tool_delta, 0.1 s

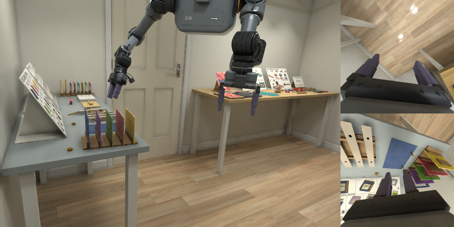R -291 244 1168, -18 85 -49, 83 -14 -54, 32. L 229 170 718, 0 100 0, 95 0 -31, 94. Base. Camera 397, 2 27 96, 100 -6 0

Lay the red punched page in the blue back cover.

R493510509489490489500 L500500500 B500500500
